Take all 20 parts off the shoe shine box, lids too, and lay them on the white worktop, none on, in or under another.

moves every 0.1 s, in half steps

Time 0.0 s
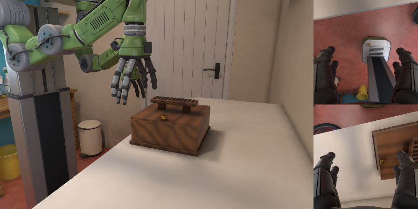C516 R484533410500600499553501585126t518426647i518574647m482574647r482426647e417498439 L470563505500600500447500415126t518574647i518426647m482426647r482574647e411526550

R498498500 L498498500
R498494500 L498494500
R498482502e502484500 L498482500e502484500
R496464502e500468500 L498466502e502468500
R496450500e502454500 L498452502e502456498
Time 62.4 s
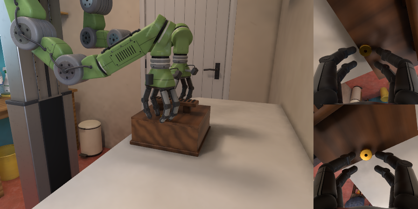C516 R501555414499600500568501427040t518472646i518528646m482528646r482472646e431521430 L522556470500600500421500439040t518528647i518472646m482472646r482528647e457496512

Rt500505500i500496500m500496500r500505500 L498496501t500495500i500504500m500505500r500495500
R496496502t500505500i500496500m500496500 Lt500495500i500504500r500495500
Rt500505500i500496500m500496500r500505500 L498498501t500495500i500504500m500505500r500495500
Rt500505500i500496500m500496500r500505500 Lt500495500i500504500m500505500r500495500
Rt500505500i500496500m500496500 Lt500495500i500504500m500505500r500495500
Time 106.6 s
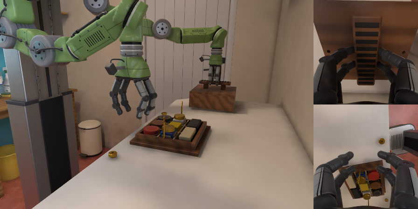C516 R482546397501600500415501553051t519467647i518533647m482533646r482467646e415506428 L579551552499600500538501593043t518531646i518472646m482472646r482531646e503482542

L491488495
L491486495
hold
hold
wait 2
L496494500
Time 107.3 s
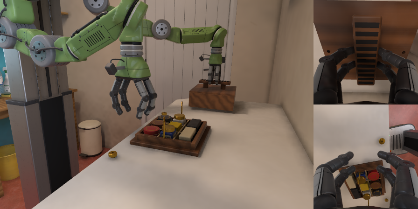C516 R482546397501600500415501553051t519467647i518533647m482533646r482467646e415506428 L579550552499600500538501593043t518531646i518472646m482472646r482531646e503483541

L496498500
L496500500
L496500500
L496500500
L496500500
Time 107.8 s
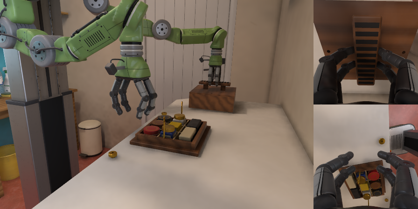C516 R482546397501600500415501553051t519467647i518533647m482533646r482467646e415506428 L579552552499600500538501593043t518531646i518472646m482472646r482531646e503483541

L496500500
L496500500
L496500500
L495500498
L495500498
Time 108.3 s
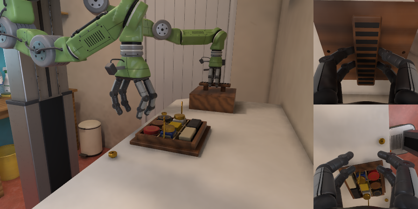C516 R482546397501600500415501553051t519467647i518533647m482533646r482467646e415506428 L579554552500600500538500593043t518531646i518472646m482472646r482531646e503483542

L495500498
L495492498
hold
hold
hold
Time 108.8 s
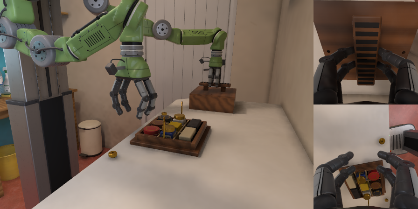C516 R482546397501600500415501553051t519467647i518533647m482533646r482467646e415506428 L580553552500600500538501593043t518531646i518472646m482472646r482531646e503483541

hold
hold
R500498506500506500500t500496500i500504500m500504500r500496500 L493498499t500482495i500526492m500525492r500475493
R508498514501512497500 Lt500500501i500501500m500501500r500499500
R517500519501516497500e512498502 Lt500501500i500499500m500499500r500501500
R523500525501520497500 Lt500501500i500499500m500499500r500501500
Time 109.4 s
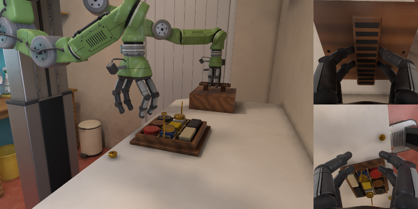C516 R484546400501600500420501560057t519463647i518537647m482536646r482464646e416507428 L579553552500600500538500593047t518533647i518470647m482470647r482533646e503483542

R527498528503522497500 Lt500501499i500499500m500499500r500501500
R525498529503522497500 L496496500t500502500i500498500m500498500r500501500
R527498528503522497500e517496504 L495478498t500508500i500490500m500489500r500508500
R526498526503524497500 L494454496t500513500i500485500m500484500r500513500
R525496524503524497500 L490430491t500512500i500486500m500486500r500512500
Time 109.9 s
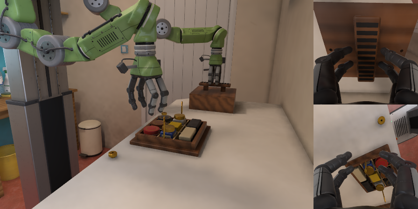C516 R492546407503600501432501574058t519463647i518537647m482537646r482464646e420506429 L579551552500600500538500593059t518539647i518464647m482463647r482538647e503482541

R523498525501522497500 L488418486502502499500
R525498524500522496500 L479434476500514500500
R528498525502522495500 L468460464501526502500t501500500
R526498526503522497500 L458482455501532502500m500499500
R524498527503524497500 L453492448501536502500
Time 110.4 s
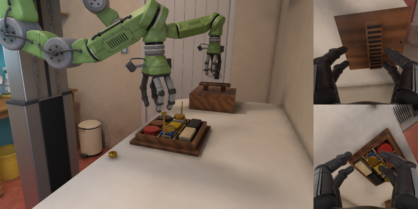C516 R500545414506600502451502587058t519463647i518537647m482537646r482464646e425508431 L574536545501600500551499586079t519548647i518453647m482453647r482548646e497482537

R522496528503524497500 L453496444499538503500
R522496528503522497500 L452496442499538503500
R524498527500522496500 L455496443501536502500
R526502526500522496500 L456500445501536502500
R525508524503522497500 L455504447501536502500
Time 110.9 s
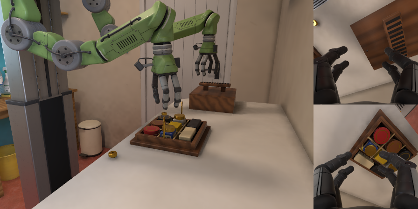C516 R507545421509600501469502595058t519463647i518537647m482537646r482464646e430510433 L564535532501600501575499567079t519548646i518452647m482452647r482548646e486487530

R524516521503522497500 L455506449499536503500
R522528517501522497500 L459506452499536503500
R519540514499520498500 L461506458501538502500
R512548508 L463508463501536502500
R504550505 L466510464498536501500
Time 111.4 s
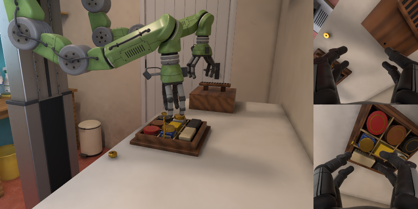C516 R514554426510599500488501599058t519463647i518537647m482537646r482463646e433514434 L553537519500600501594500535079t519548646i518452647m482452647r482548646e477490526

R498546501 L467512462498536501500e476502488
R496540500 L467514462500536500500
R497532497 L467514462500536500500
R497522499 L468514464501536502500
R497510499 L468514464501536502500
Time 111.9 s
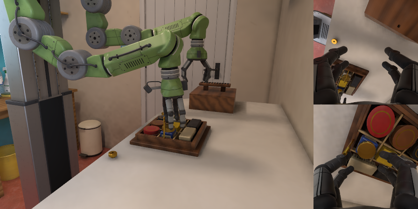C516 R514564426511599500488501599058t519463647i518537647m482537646r482463646e432518434 L545541509500600501600500502079t519548646i518452647m482452647r482548646e470491523

R498502501500502500500 L469516465500534500500
L472514468500530500500
L475510471498526501500
L483506479498520501500
L486506486500514500500
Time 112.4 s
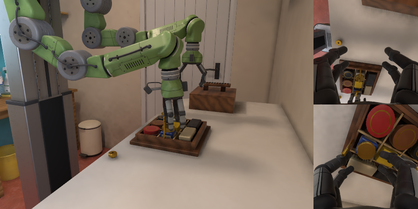C516 R514565427510599500489501599058t519463647i518537647m482537646r482463646e432518435 L539545501500600500597500475079t519548646i518452647m482452647r482548646e465493521

hold
L495500498500502500500
L497498499
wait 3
R497498499 L498500501
R497494497 L499500503
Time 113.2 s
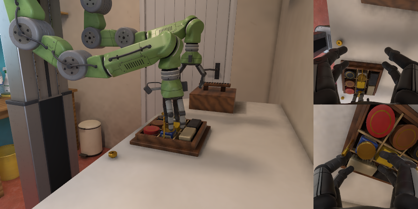C516 R514565426510599500489501599058t519463647i518537647m482537646r482463646e432518435 L538545500500600501596500472079t519548646i518452647m482452647r482548646e464494520

L499500503
hold
hold
hold
R496500500
R496502500
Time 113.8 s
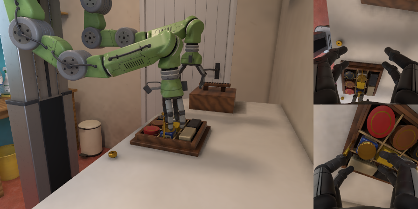C516 R514564426510599500489501599058t519463647i518537647m482537646r482463646e432518434 L539546501500600501596500472079t519548646i518452647m482452647r482548646e464494520

R496504502
R498506501
R498508501
R498508501
R498510501
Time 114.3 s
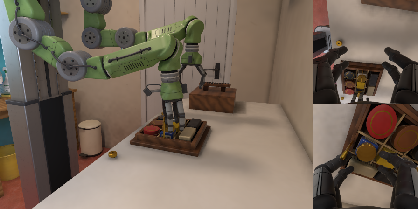C516 R514567426510599500489501599058t519463647i518537647m482537646r482463646e431518435 L539546501500600501596500472079t519548646i518452647m482452647r482548646e464494520

R496510502
R496510502
R496508502
R498504501
R498502501
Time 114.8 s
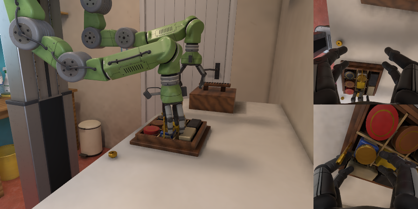C516 R514569427510599500489501599058t519463647i518537647m482537646r482463646e431519435 L539546501500600501596500472079t519548646i518452647m482452647r482548646e464494520

R496502500
hold
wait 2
Rt500505500i500495500m500495500r500505500
hold
Rt500505500i500495500m500495500r500505500
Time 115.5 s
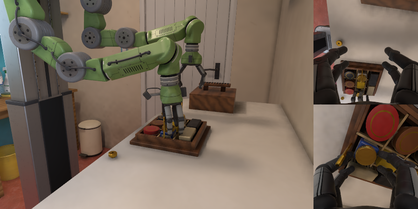C516 R513569427510599500489501599052t519467647i518534647m482533646r482467646e431519435 L539546501500600501596500472079t519548646i518452647m482452647r482548646e464494520

Rt500505500i500499500m500495500r500505500
Rt500505500m500495500r500505500
Rt500499500i500501500m500495500r500505500
Rt500499500m500495500r500505500
Rm500495500r500505500
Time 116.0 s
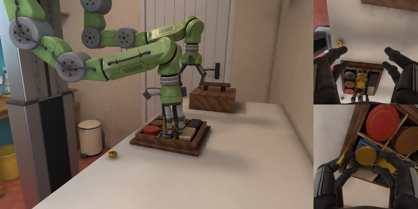C516 R513569427510599500489501599050t519469647i518534647m482527646r482473646e431519435 L539546501500600501596500472079t519548646i518452647m482452647r482548646e464494520

Rm500495500r500505500
Rm500495500r500505500
Rm500495500r500505500
Rm500495500r500505500
Rm500495500r500505500
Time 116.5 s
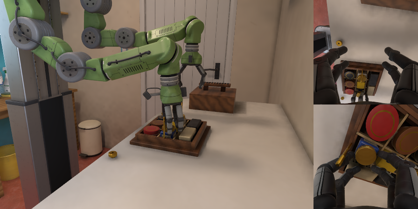C516 R513569427510599500489501599050t519468647i518535647m482519646r482481647e431519435 L539546501500600501596500472079t519548646i518452647m482452647r482548646e464494520

Rm500495500r500505500
Rm500495500r500505500
Rm500495500r500505500
Rm500495500r500505500
Rm500495500r500505500
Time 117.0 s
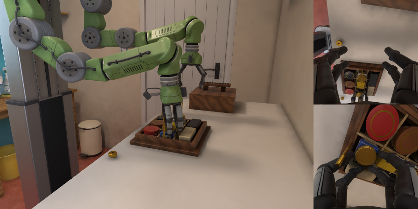C516 R513569427510599500489501599050t519468647i518535647m482512647r482488647e431519435 L539546501500600501596500472079t519548646i518452647m482452647r482548646e464494520

Rm500495500r500505500
Rm500495500r500505500
Rt500501500i500498500m500499500r500501500
Rt500507498i500490498m500493496r500508496
Rt500508498i500489498m500492496
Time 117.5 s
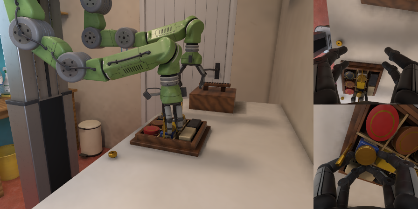C516 R513569427510599500489501599045t519471646i518532646m482506646r482494646e431519435 L539546501500600501596500472079t519548646i518452647m482452647r482548646e464494520

hold
Rm500492497r500508497
Rt500505499i500492498m500491496r500509496
Rt500506499i500491498m500489495r500511495
Rt500507499i500489498m500488495r500512495
R497500499t500508498i500488497m500487494r500513494
Rt500509498i500486497m500485493r500515493
Rt500510497i500484496m500484492r500516492
R498500501500496500500t500511497i500482495m500483491r500518491
R498500501500490500500t500512497i500481495m500481491r500519491
